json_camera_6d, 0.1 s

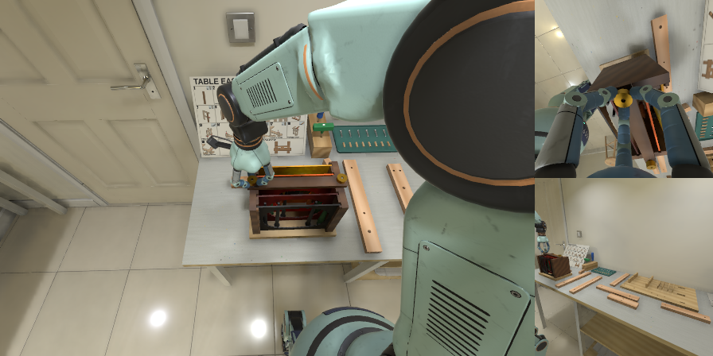R -40 4 608, 0 56 83, 73 -57 38, 21, tips 0 -19 146, 16 9 146, -16 10 146. Base. Camera 742, 0 -55 -84
{"arm": {"position": [-0.040, 0.004, 0.608], "rotation": [-0.686, -0.606, 0.403, 0.728, -0.570, 0.382], "gripper": 0.021, "thumb": [0.000, -0.019, 0.146], "index": [0.016, 0.009, 0.146], "middle": [-0.016, 0.010, 0.146]}, "base": [0.000, 0.000, 0.000]}

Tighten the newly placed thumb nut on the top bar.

{"arm": {"position": [-0.040, 0.004, 0.607], "rotation": [-0.403, -0.763, 0.505, 0.915, -0.333, 0.228], "gripper": 0.007, "thumb": [0.000, -0.014, 0.144], "index": [0.007, 0.006, 0.142], "middle": [-0.008, 0.005, 0.142]}, "base": [0.000, 0.000, 0.000]}
